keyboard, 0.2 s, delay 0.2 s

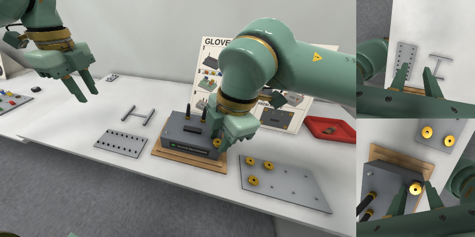R 108 269 185, 0 100 0, 28 0 -96, 37. L -261 191 293, 0 100 0, 27 0 96, 32. Base. Camera 1183, 0 70 71, 100 0 0

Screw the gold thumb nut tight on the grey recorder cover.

R> q14
